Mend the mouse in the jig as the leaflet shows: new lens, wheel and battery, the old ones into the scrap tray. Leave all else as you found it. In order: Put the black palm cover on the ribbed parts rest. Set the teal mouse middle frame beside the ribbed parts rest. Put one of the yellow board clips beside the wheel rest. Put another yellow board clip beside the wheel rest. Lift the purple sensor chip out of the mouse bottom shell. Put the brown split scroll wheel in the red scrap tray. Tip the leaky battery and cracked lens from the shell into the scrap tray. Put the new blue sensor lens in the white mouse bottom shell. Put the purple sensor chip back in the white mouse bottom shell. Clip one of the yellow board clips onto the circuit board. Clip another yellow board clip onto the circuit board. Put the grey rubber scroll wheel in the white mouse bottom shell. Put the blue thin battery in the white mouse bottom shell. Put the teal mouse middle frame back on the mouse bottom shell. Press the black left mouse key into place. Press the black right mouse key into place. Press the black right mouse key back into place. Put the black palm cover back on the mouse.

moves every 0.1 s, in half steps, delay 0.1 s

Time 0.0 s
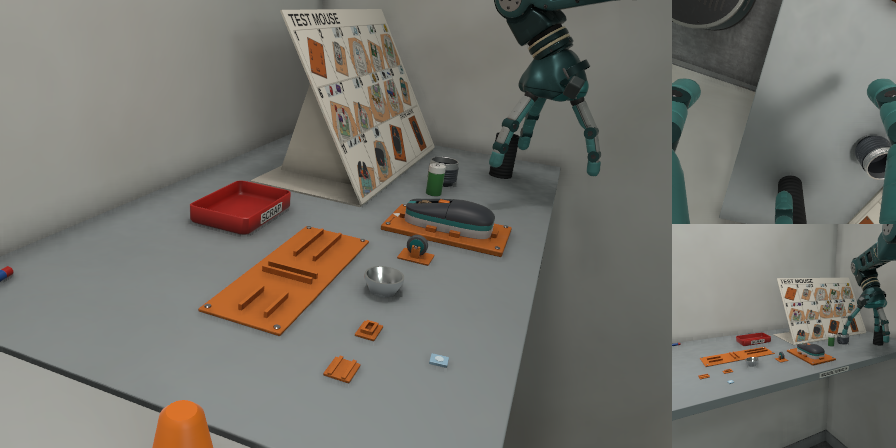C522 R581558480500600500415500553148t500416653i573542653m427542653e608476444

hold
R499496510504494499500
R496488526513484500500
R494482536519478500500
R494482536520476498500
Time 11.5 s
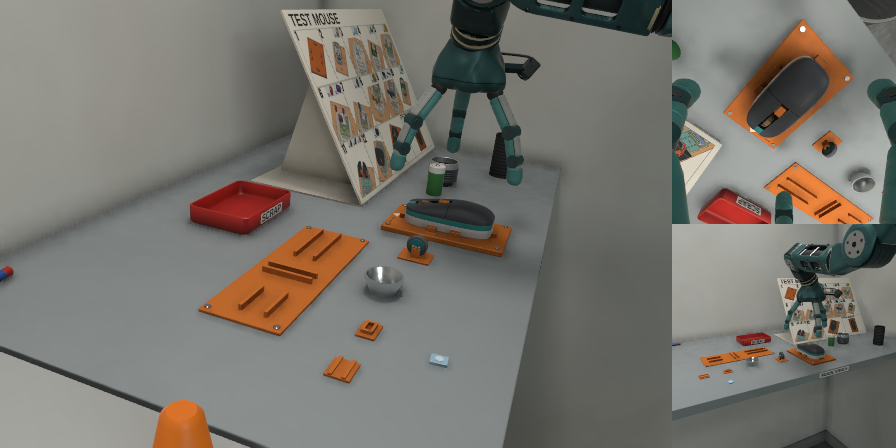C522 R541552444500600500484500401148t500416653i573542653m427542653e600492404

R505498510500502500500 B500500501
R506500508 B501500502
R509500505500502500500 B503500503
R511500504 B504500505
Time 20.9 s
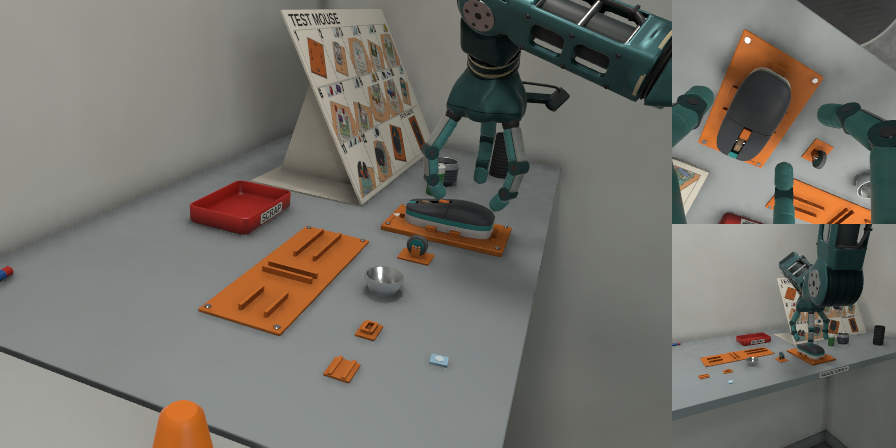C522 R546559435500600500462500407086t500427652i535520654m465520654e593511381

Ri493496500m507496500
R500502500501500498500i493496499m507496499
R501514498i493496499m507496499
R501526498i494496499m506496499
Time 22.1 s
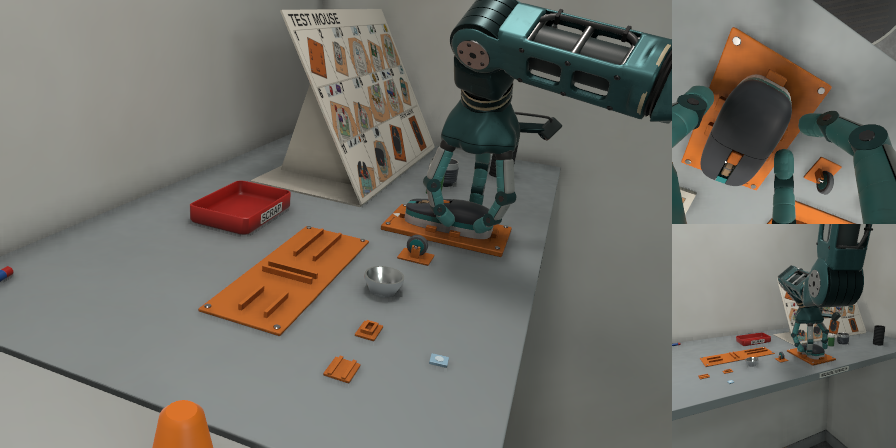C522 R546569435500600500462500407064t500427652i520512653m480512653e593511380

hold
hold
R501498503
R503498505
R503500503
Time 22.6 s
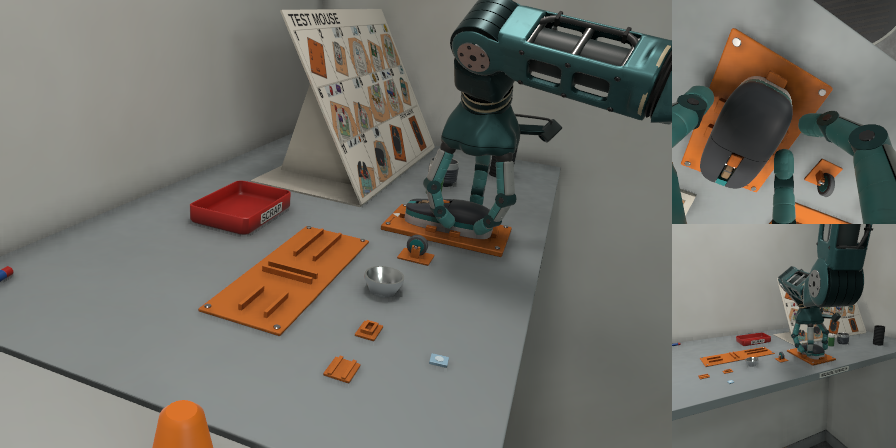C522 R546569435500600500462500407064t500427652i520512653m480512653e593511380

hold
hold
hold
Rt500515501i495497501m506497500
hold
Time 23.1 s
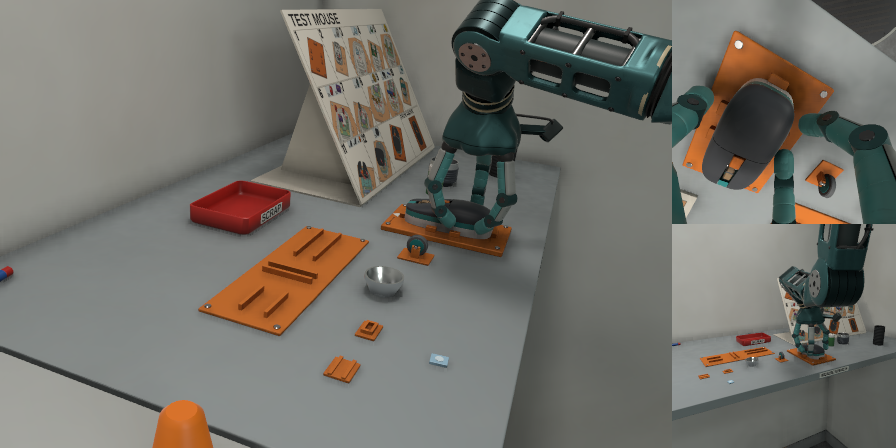C522 R546569435500600500462500407063t500427653i520512653m480512653e593511380

Rt500513500i495497501m506497500
Rt500510499i493496499m504498500
Rt500512499m507496499
Rt500514499m509495498
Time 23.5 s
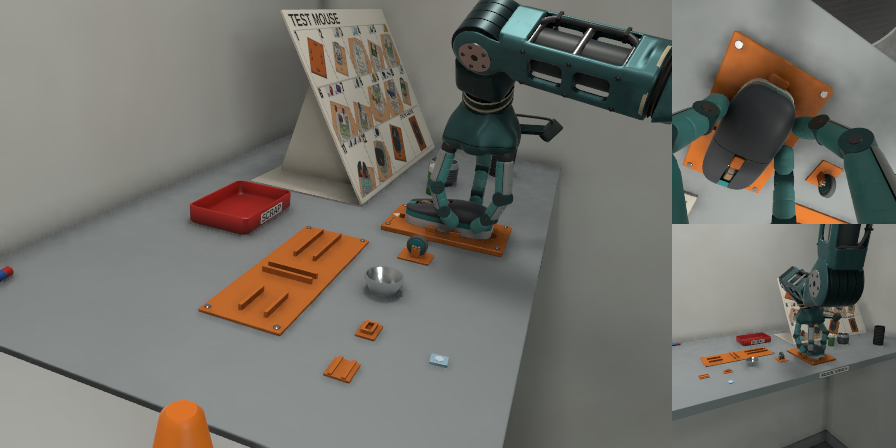C522 R546569435500600500462500407047t500441653i514508653m483510654e593511380

Rt500517498i494497498m510494496
Rt500519498i492495497m511494495
Rt500521498i490494496
Rt500521498i489494495
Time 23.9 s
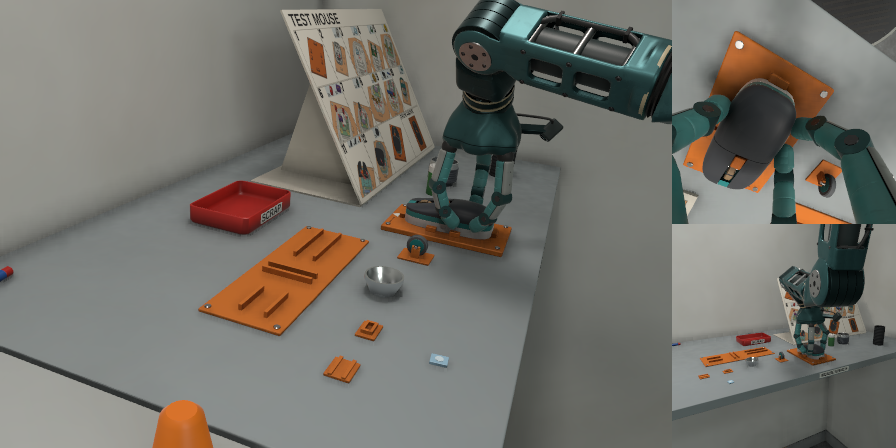C522 R546569435500600500462500407044t500442652i513507654m484509654e593511380

hold
hold
Rt500506500i498499498
Rt500510500i496498497
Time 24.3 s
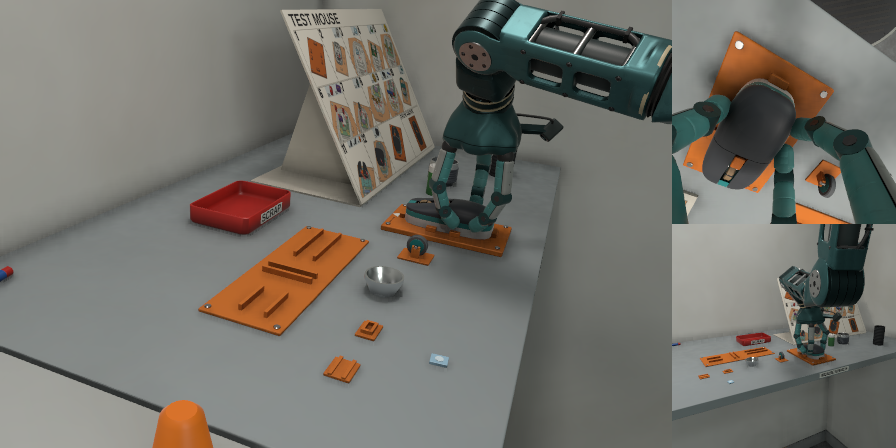C522 R546569435500600500462500407044t500442652i512507654m484509654e593511380

Rt500514500
Rt500518500i494496496
Rt500519499i492495496
R500498500t500521498i491495495
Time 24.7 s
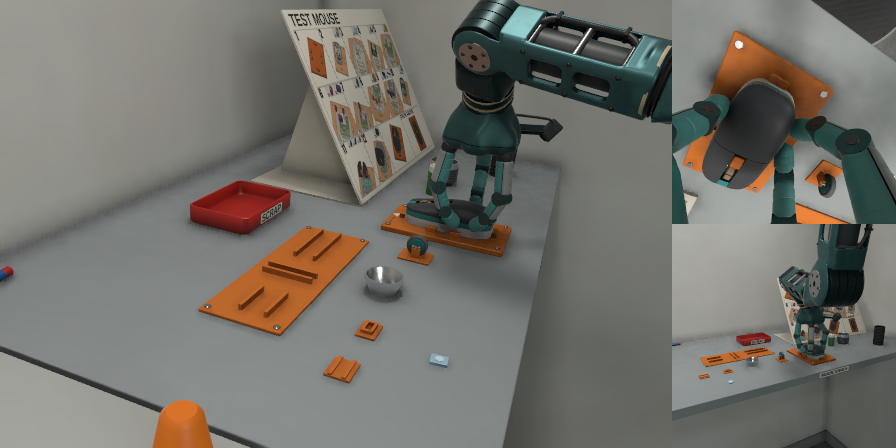C522 R546569435500600500462500407044t500441653i512507653m484509654e593511380

R500496500
hold
R500496500
R501494498
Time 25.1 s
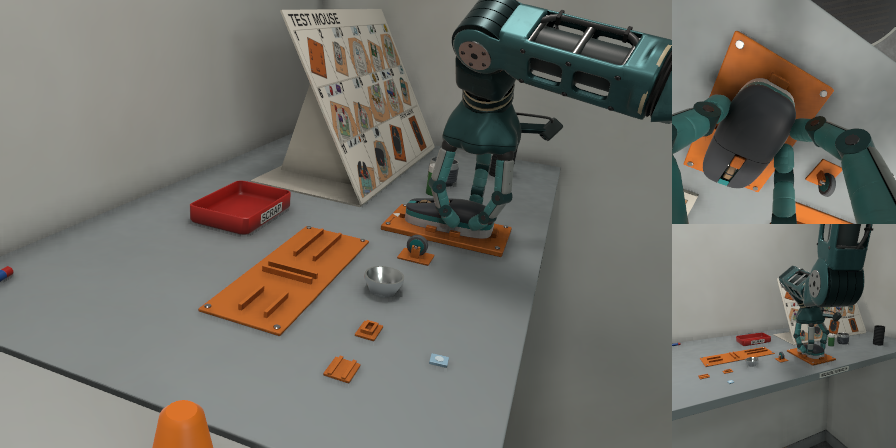C522 R546569436500600500462500407044t500442652i512507653m484509654e593511380

R501494498
R501496498t500508500i498499500
R501496498t500512500i496498500
Rt500516499i495497499
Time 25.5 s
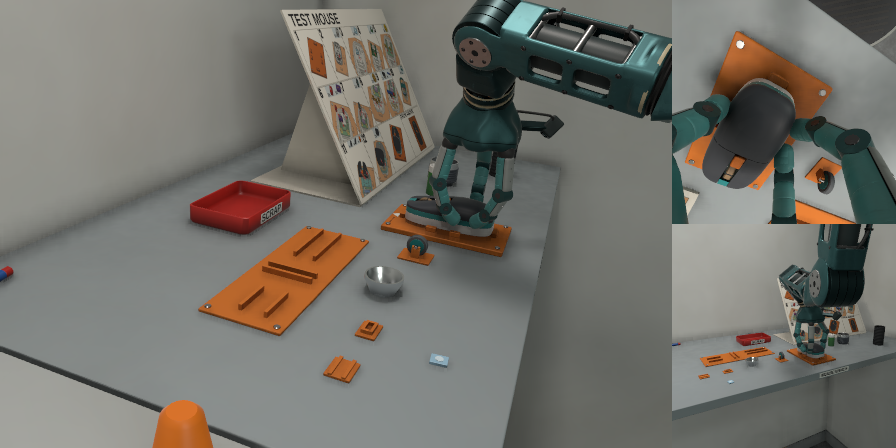C522 R546568435500600500462500407044t500441652i512507653m484509654e593511380

Rt500521498i493496498
Ri492495496
Rt500522498i491495495
hold
R500502500
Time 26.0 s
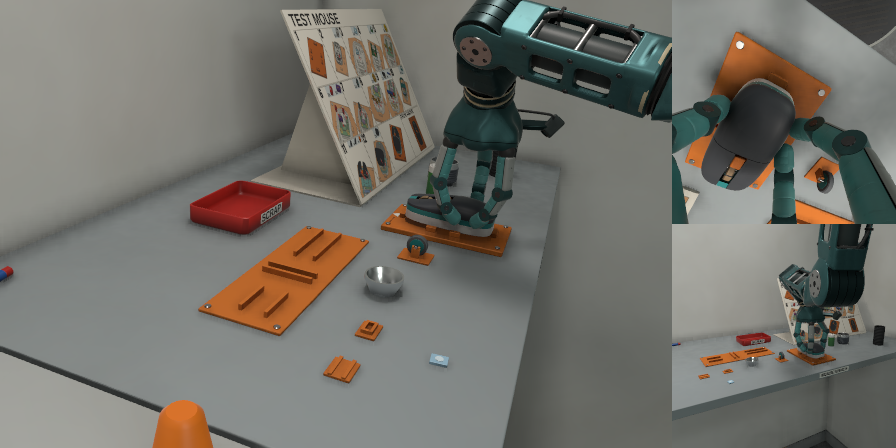C522 R547568435500600500462500407043t500442652i512507654m484509654e593511380

hold
R499504502
R499504502
R499504502
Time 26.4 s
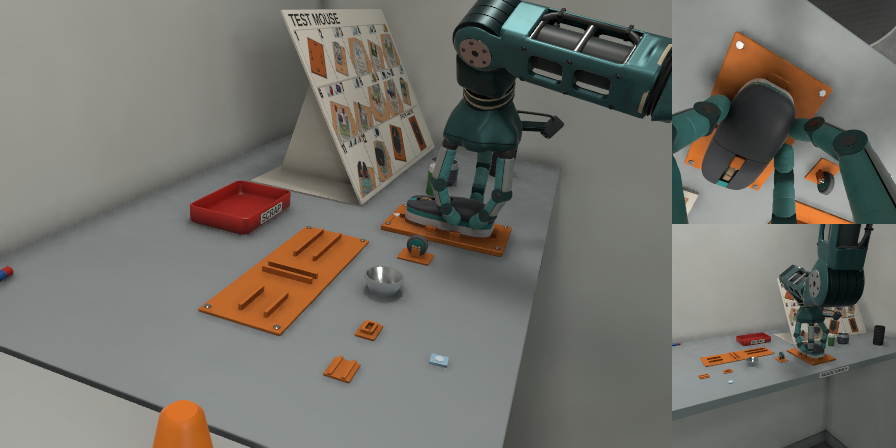C522 R547568435500600500462500407043t500442652i512507654m484509654e593511380

R499504502
R502504501
R502504501t500508500i498499498
R500506500t500512500
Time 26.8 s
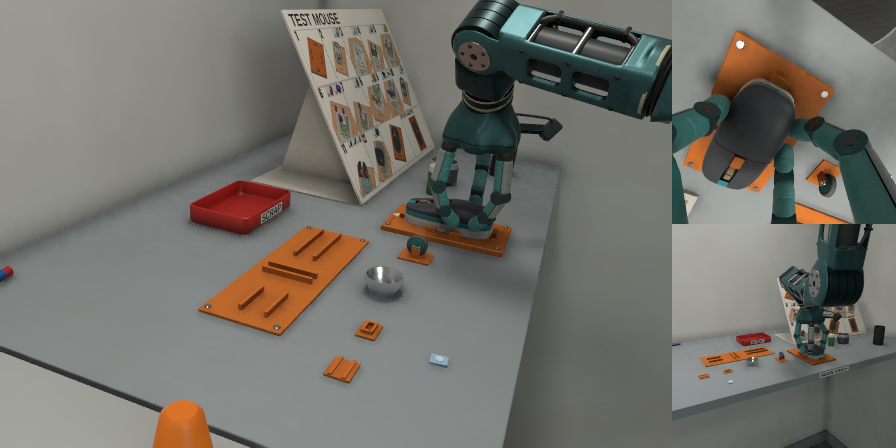C522 R546569436500600500462500407043t500442652i511507653m484509654e593511381

R500508500t500516499
Rt500520499
Rt500521498
Rt500522498
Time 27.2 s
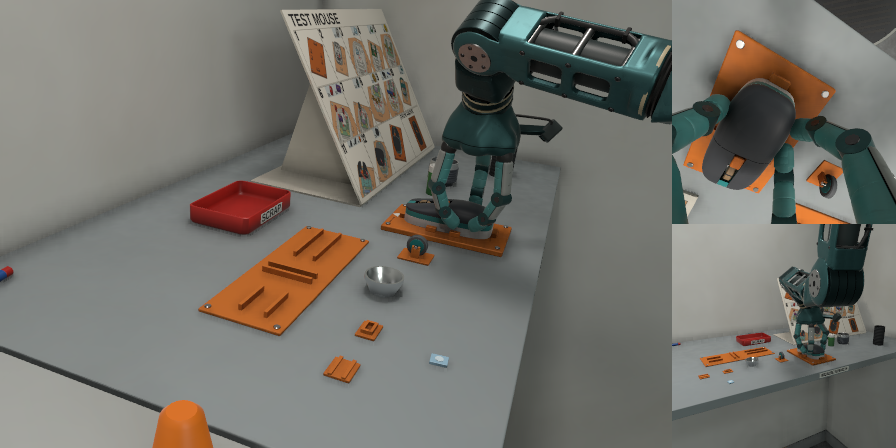C522 R546569436500600500462500407044t500441652i512507653m485509654e593511381

hold
R503504499t500503500
R503502499
hold
R502500501t500506500i498499498
R502500501i499499499m506497498
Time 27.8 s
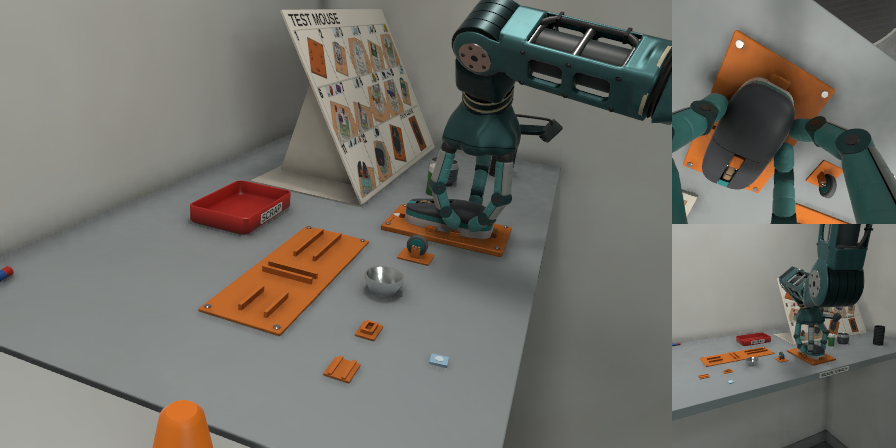C522 R546569436500600500463500407044t500439652i512507652m486508653e593511380

Ri500500499m505497498
hold
Rt500493500i503502500m497502500
Rt500490499
Rt500490499i503502500
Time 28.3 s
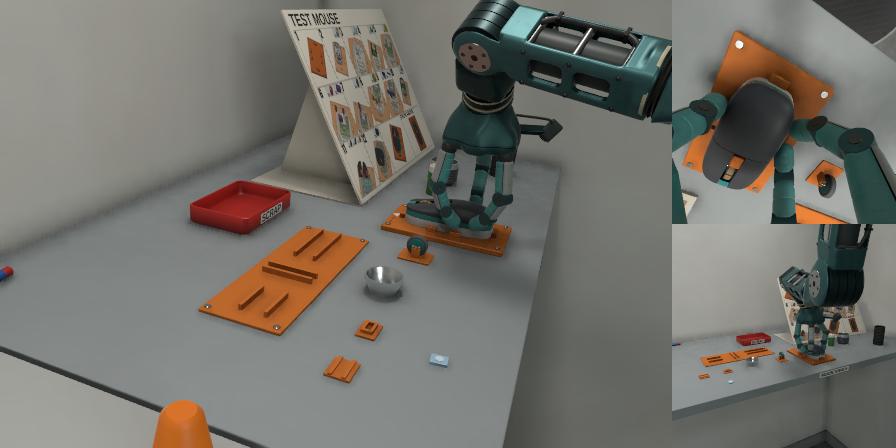C522 R546569435500600500463500407048t500437652i513508652m485509654e593511380

Rt500495499i503502499m497502499
Rt500501500i503502499m497502499
Rt500504500i504502500
Rt500504501i504502501m496502500
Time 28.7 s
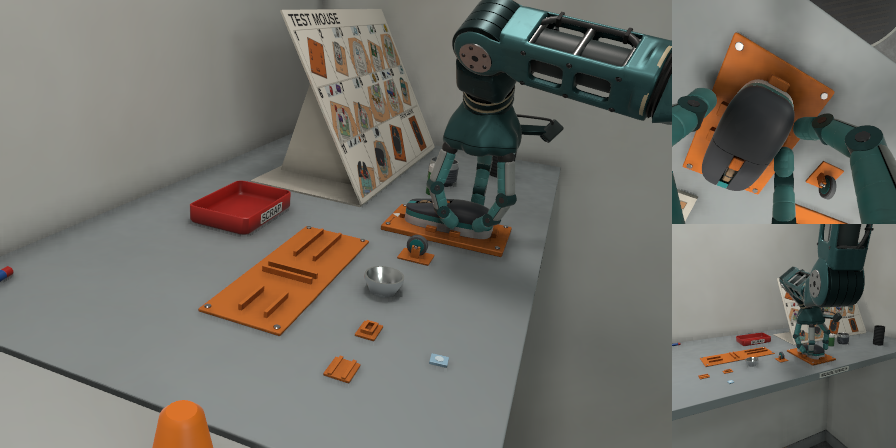C522 R547569436500600500462500407057t500430651i517510651m481511653e593511380

Rm495503501
Rm497502501
Rt500502500m498501500
hold
Rt500502500
Ri501500501
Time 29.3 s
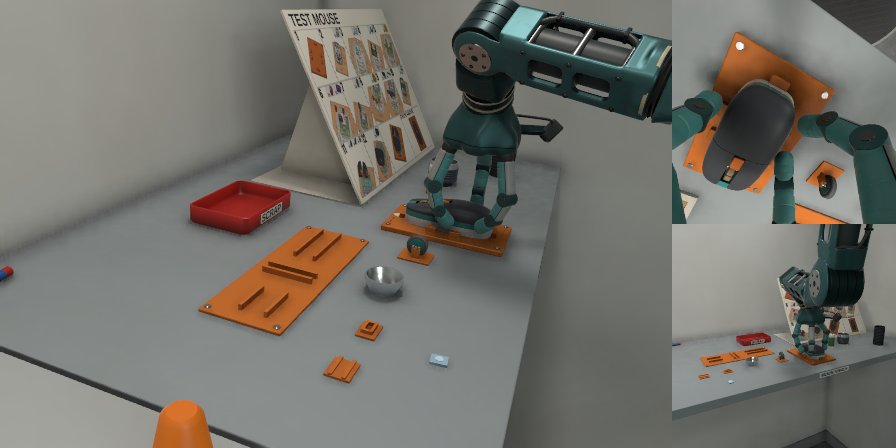C522 R547569436500600500462500407060t500435652i520511652m477513653e593511381

R500498500t500501501
R500492500497500501500
R500490500
R500496500497500501500
R500500500
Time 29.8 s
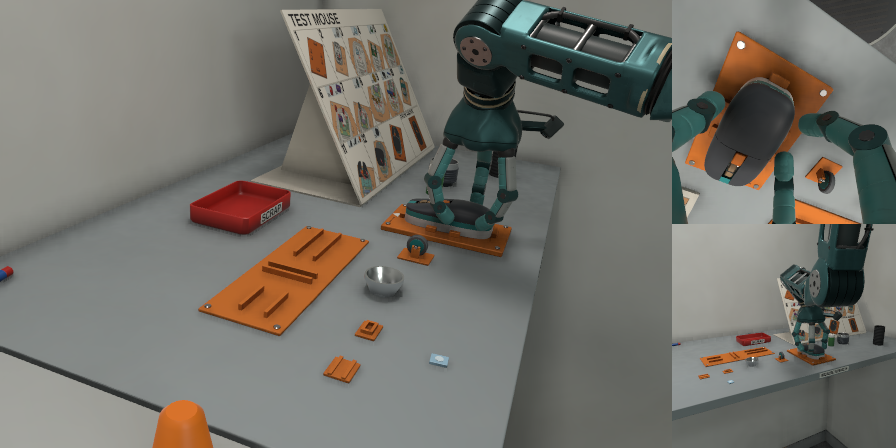C522 R547568436500600499462499407060t500436653i520512653m477513653e593511381

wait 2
Rt500504500i497498501m503498501
hold
Rm504498500
Ri496498500m505497499
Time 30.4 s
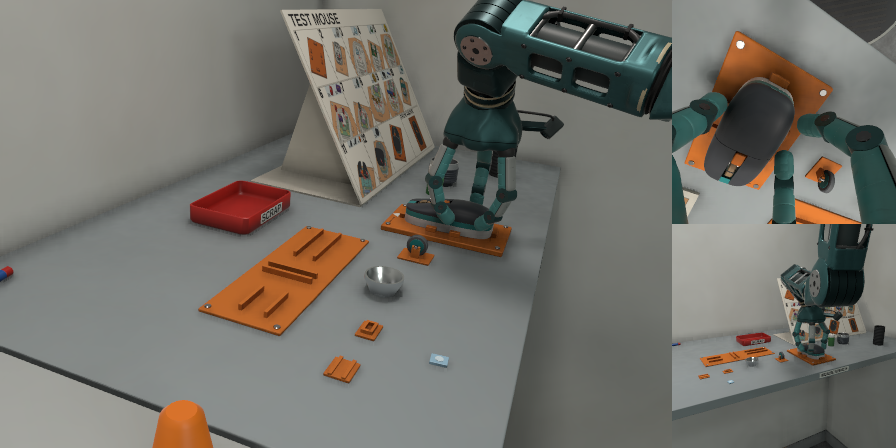C522 R546568436499600498462498407055t500439653i519511654m478513654e593511381

Ri496497500m505497499
Ri495497499
hold
Rm502499499
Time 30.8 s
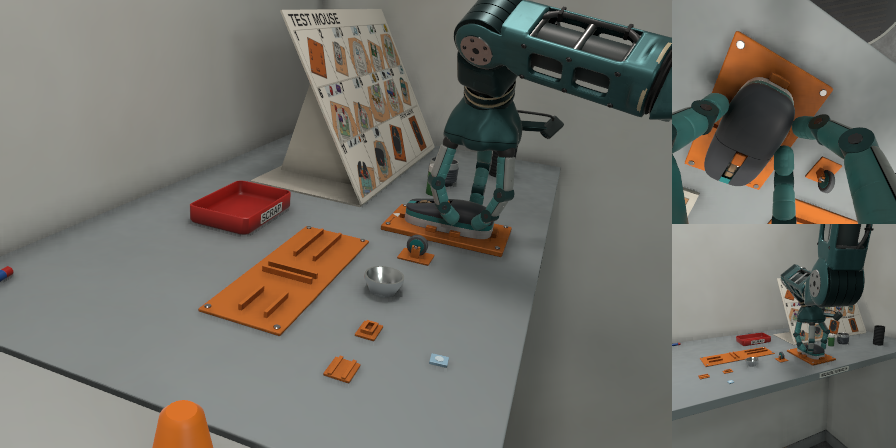C522 R546568436499600498462498407048t500439653i514508654m483510653e593511381

Rt500502499m503498498
Rm504498498
hold
Rt500501500
Rt500500501m502499500
R500496500m501500501
Rt500501502m499500502
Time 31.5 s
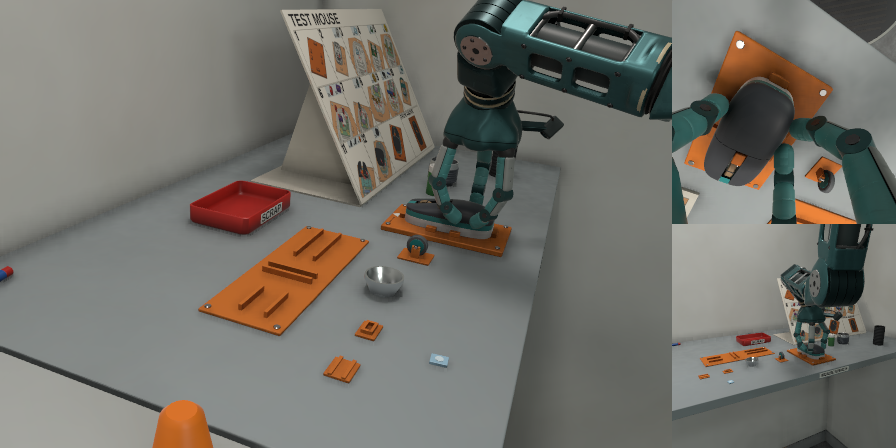C522 R546568436499600498462498407044t500439652i513507653m486508652e593511381

R499496502m498501501
R499496502t500501500m497502501
R500496500t500501499m497502500
R501496498m499501499
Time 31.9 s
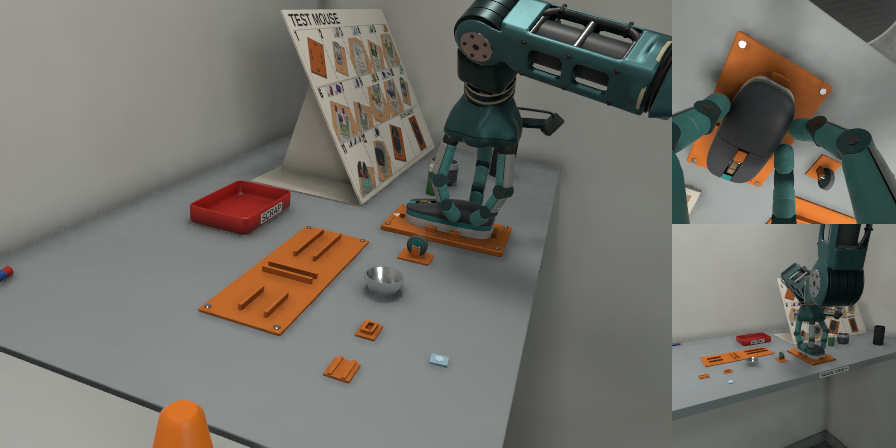C522 R546567436499600498462498407045t500440654i512507653m484509654e593511381

Rm501499499
hold
hold
Rt500495500i503502500m497502500
hold
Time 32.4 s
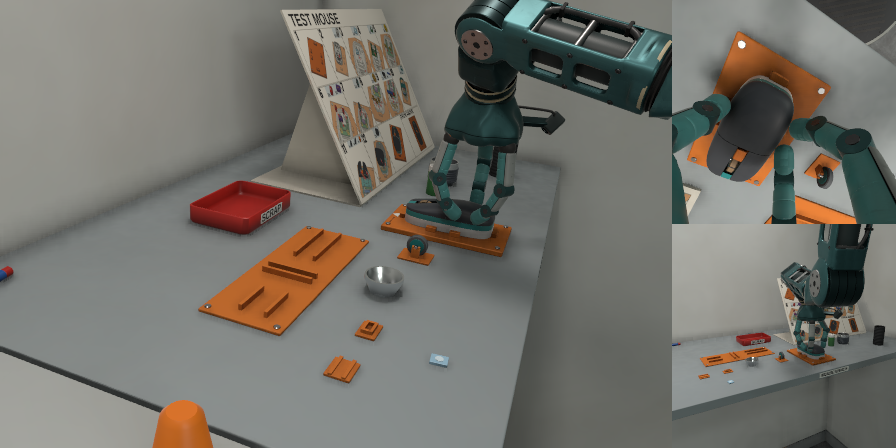C522 R547567436499600498462498407045t500441653i512507653m484509653e593511381

hold
Ri503502500m496502500
Ri503502500
Ri503502500
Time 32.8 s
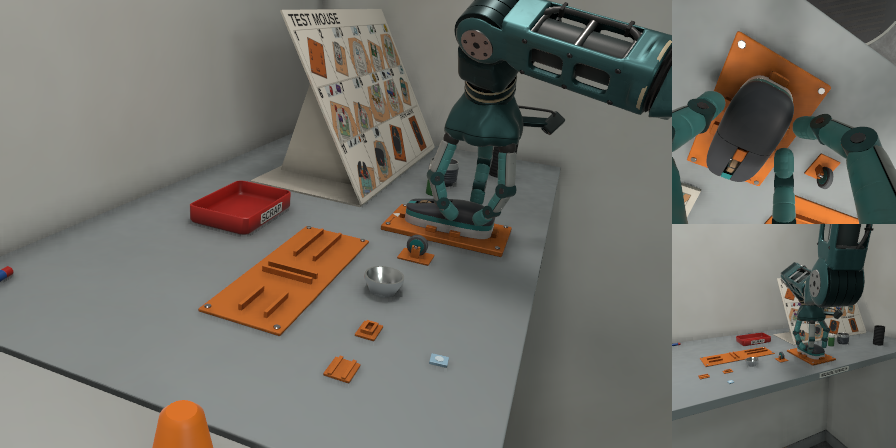C522 R547567436499600498462498407054t500436653i516509653m480512653e593511381

hold
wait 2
R500502500t500501500
R502506501
R502508501
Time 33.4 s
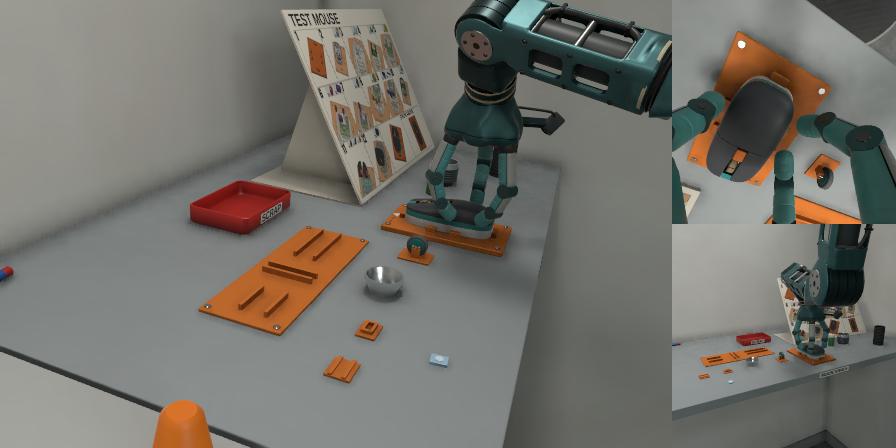C522 R547567436499600498462498407057t500436653i519511653m478512653e593511381

R502508501
hold
R500502500
hold
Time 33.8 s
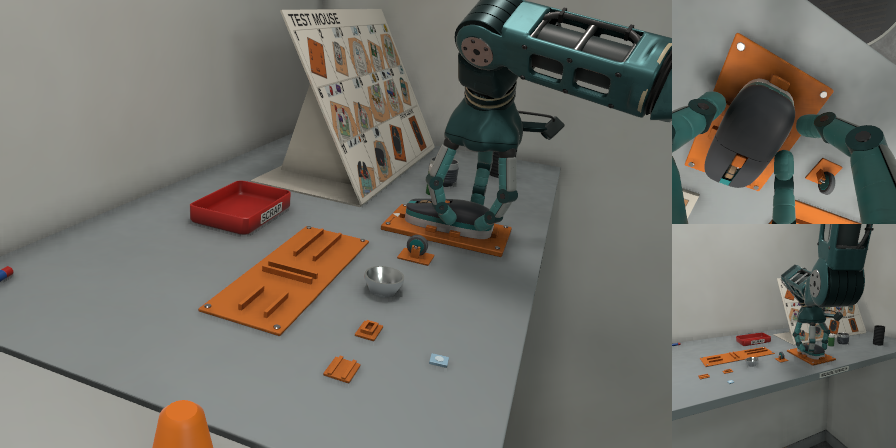C522 R547568436499600498462498407056t500437653i519511653m478512653e593511381

hold
Rt500509500i495497501m505497501
hold
Ri495497501m506497501
Rt500508499i493496499m507496499
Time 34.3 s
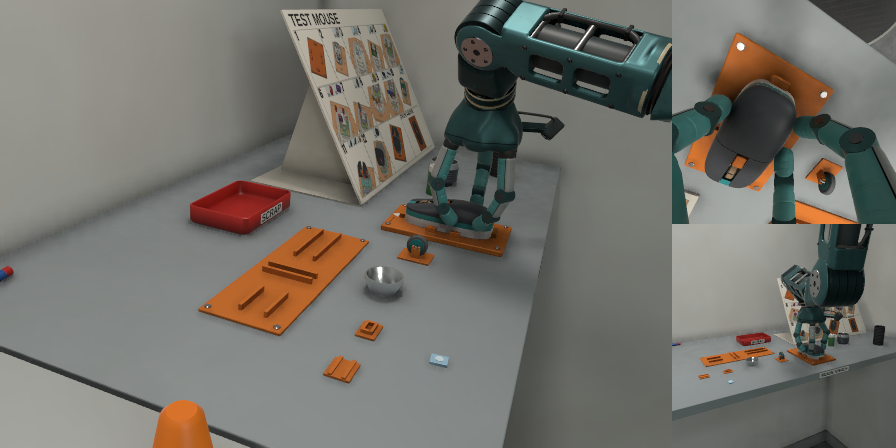C522 R547569436499600498462498407049t500442653i515509654m481511654e593511381

Rt500511499i492496498m508496499
Rt500514498i491495497m508495498
Rt500517498
Rt500519498
